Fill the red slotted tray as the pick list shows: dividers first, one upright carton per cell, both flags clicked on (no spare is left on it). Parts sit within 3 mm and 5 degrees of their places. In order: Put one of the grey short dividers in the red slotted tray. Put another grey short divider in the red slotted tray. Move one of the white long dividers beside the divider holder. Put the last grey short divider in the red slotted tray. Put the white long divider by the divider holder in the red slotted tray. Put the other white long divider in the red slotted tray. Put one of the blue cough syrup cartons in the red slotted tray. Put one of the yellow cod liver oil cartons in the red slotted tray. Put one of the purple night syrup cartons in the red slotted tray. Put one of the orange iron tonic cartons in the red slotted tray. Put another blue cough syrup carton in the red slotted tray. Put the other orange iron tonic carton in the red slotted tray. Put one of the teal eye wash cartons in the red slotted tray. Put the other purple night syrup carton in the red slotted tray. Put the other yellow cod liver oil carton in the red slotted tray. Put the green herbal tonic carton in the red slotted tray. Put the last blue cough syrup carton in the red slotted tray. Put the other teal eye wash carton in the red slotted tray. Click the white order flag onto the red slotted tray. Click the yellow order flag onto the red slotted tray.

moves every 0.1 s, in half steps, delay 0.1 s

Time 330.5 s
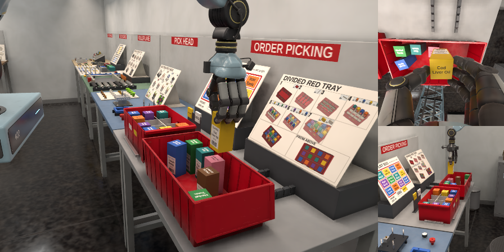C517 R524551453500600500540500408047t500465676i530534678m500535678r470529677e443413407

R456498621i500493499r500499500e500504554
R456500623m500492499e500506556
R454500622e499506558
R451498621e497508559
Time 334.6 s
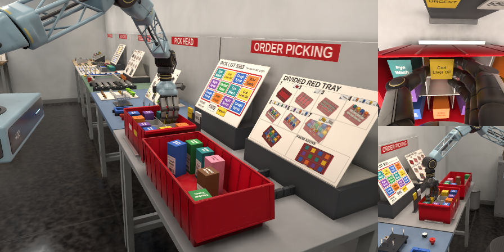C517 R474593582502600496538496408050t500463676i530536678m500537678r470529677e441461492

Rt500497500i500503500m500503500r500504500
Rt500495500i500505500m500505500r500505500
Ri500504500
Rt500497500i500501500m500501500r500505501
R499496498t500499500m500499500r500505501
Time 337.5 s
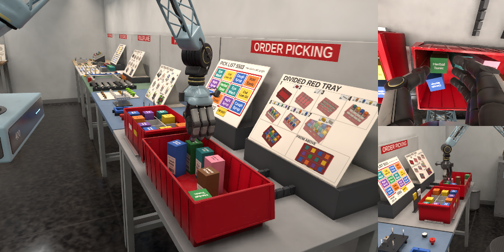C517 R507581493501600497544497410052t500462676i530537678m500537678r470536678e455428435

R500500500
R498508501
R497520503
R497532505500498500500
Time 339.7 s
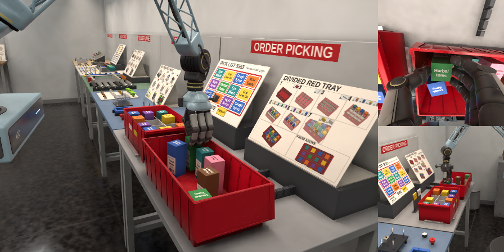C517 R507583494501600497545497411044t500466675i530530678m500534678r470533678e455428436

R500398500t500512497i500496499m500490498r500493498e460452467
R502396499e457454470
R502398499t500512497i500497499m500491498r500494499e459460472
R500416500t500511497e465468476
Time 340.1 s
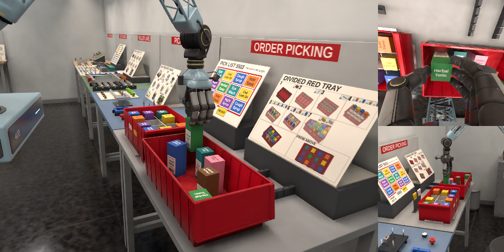C517 R507565494502600497545497411045t500466676i530530678m500534678r470533678e449421431

R500438500
R498466501
R500486500
hold
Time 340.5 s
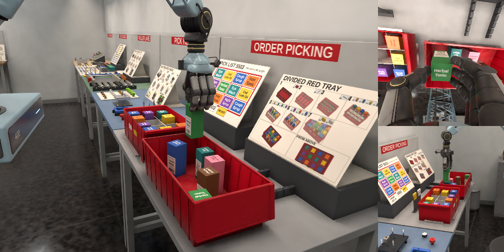C517 R506554494501600497545497411045t500466676i530530678m500534678r470533678e443415428

hold
hold
R494482510
R484468525
R465466557
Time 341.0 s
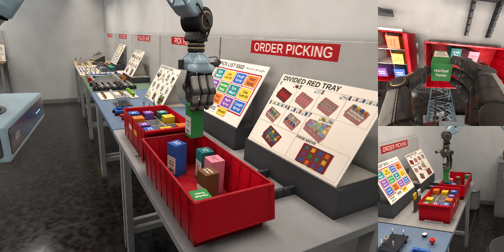C517 R506553495501600497545497411045t500466676i530530678m500534678r470533678e442415428

R449478582
R440490603e491508550
R438498610e496514555
R438500608e497518559
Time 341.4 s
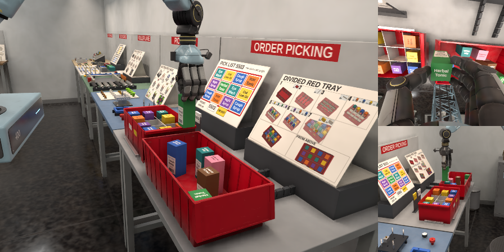C517 R496548512501600497545497411045t500466676i530530678m500534678r470533678e439415437

R439500605500502500500e495518559
R438498608
R436500608
R438500608
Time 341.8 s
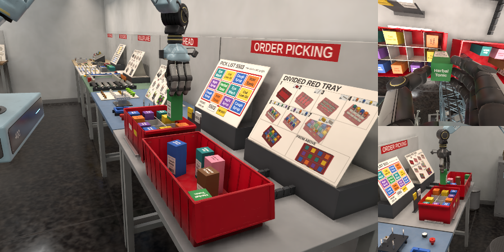C517 R484548534501600496544496410045t500466676i530530678m500534678r470533678e437419450

R439500605
R441498605e494534564
R438502608
R438512608
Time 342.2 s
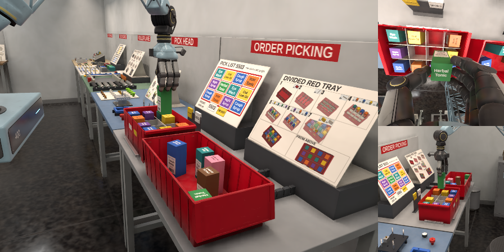C517 R473548553501600496544496410045t500466676i530530678m500534678r470533678e435424460

R438528601501500502500
R451556579
R468582552e507552556
R486598524e517550541
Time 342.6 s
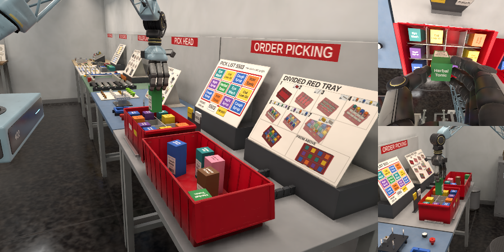C517 R461554573500600496544496410045t500466676i530530678m500534678r470533678e433434475

R498602507e520546530
R503604495e519544526
R502598493e517542524
R501578496
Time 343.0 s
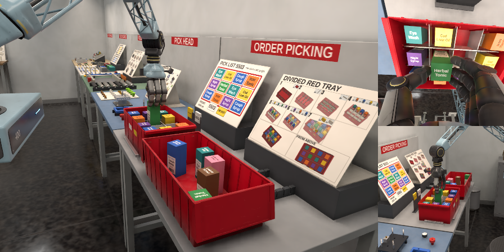C517 R459577576500600496544496410045t500466676i530530678m500534678r470533678e438446485

R499552498
R499524498
hold
Ri500498500
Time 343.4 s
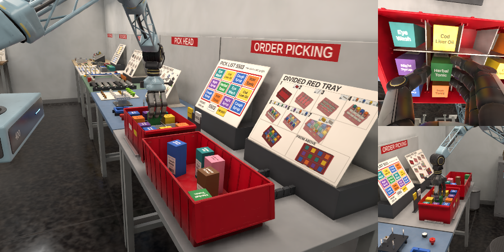C517 R459587576500600496544496410045t500466676i530530678m500534678r470533678e439449487

hold
hold
R501508498
R501518496
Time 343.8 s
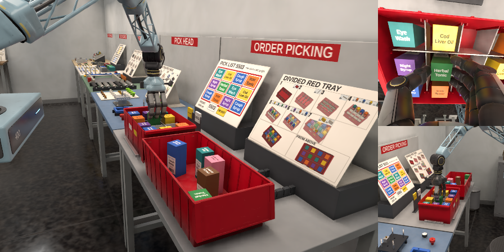C517 R459587575500600496544497410045t500466676i530530678m500534678r470533678e438449487

R499522496
R499518498t500508498m500493499r500495499
R500508500t500503500i500499500m500498500r500498500
Rt500499500i500501500m500501500r500501500
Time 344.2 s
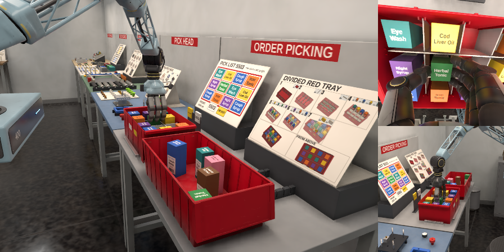C517 R459591575500600496544497410045t500466676i530530678m500534678r470533678e439451488

hold
Rt500499500i500501500m500501500r500501500
Rt500499500i500502500r500501500
Rt500497500i500504500m500503500r500503500
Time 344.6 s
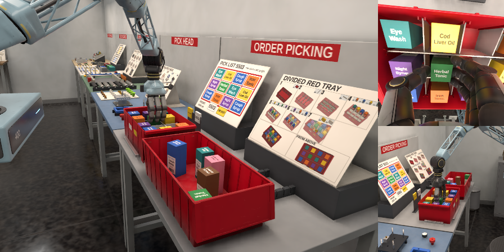C517 R459591575500600496544497410049t500464676i530532678m500536679r470535678e439451488

Rt500495500i500504500m500505500r500505500
Ri500503500m500504500r500503500
Rt500498500i500504500m500501500
R499496498i500503500
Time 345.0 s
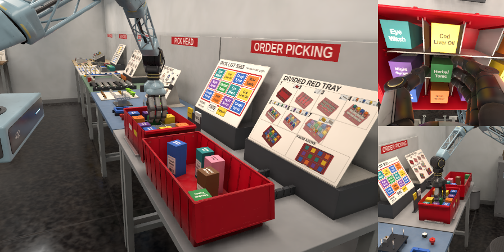C517 R459591575500600496544497410056t500460676i530535678m500540679r470538678e439451488

R499484498
R499468498
R501446498500494500500
R505436488500486500500t500499500i500501500e504466468
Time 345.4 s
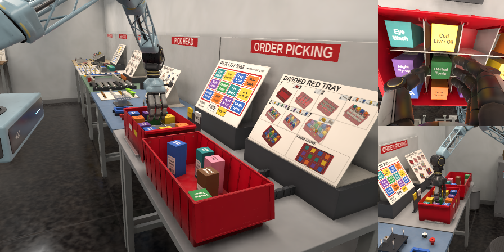C517 R459585575501600496545497411056t500460676i530538678m500539679r470538678e438448486

R518444452501466502500
R532462411501446502500r500501500
R543482383501434502500t500499500
R546492378502430501500t500499500i500501500m500501500e549460398
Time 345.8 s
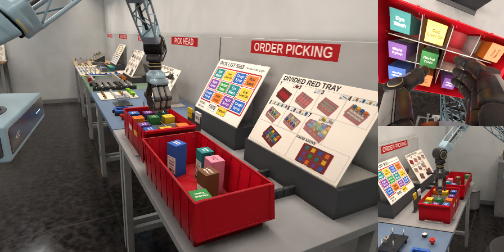C517 R464577563501600497567497426056t500459676i530539678m500539679r470539678e441441477

R548500376501428502500e553470395
R550500375501430502500t500499500e549474396
R546498376501432502500e541476398
R542496379501432502500e537478397
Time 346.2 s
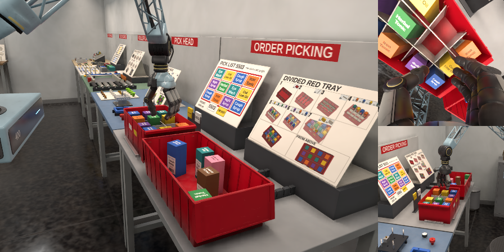C517 R473577539502600499594498467058t500459676i530539678m500540679r470539678e450433456

R543498381499432502500e533484398
R543500383500434500500e529488399
R542502385500434500500e527492398
R539504384500436500500e524494396
